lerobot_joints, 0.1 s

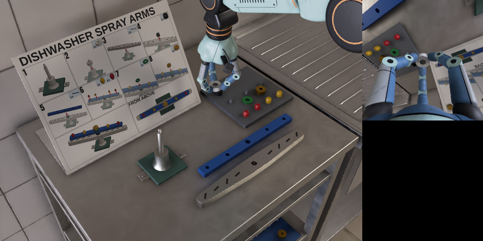R joints -12 37 68 -2 67 -34, 588 124 116, 1 0 -100, 69 73 0, 25, tips 0 -20 146, 18 10 146, -18 10 146. Torso joints 280. Camera -117 537 775, 66 -29 -70, -42 -91 -2
{"j1.pos": -12.0, "j2.pos": 37.1, "j3.pos": 68.3, "j4.pos": -1.9, "j5.pos": 66.8, "j6.pos": -34.1, "grip.pos": 18, "thumb_x.pos": 0.0, "thumb_y.pos": -20.1, "thumb_z.pos": 146.0, "index_x.pos": 18.5, "index_y.pos": 10.0, "index_z.pos": 146.2, "middle_x.pos": -18.4, "middle_y.pos": 10.1, "middle_z.pos": 146.1, "t1.pos": 280.0}

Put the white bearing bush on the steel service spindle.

{"j1.pos": -16.4, "j2.pos": 35.1, "j3.pos": 69.8, "j4.pos": -2.1, "j5.pos": 68.0, "j6.pos": -21.1, "grip.pos": 7, "thumb_x.pos": 0.0, "thumb_y.pos": -9.2, "thumb_z.pos": 141.6, "index_x.pos": 4.1, "index_y.pos": 1.8, "index_z.pos": 139.0, "middle_x.pos": -4.2, "middle_y.pos": 1.8, "middle_z.pos": 139.0, "t1.pos": 280.0}
